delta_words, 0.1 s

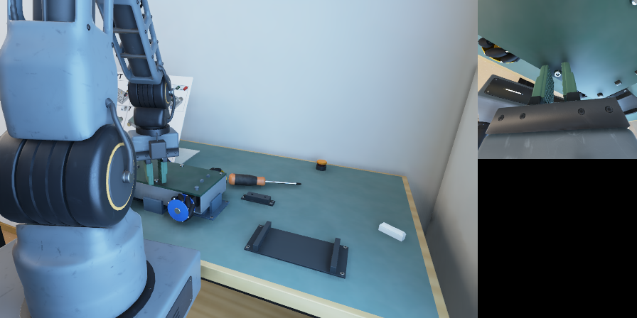R -176 278 610, -1 100 0, 90 1 44, 17. Base. Camera 362, 1 35 94, 100 -3 0

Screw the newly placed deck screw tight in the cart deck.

R close 4 B500500500
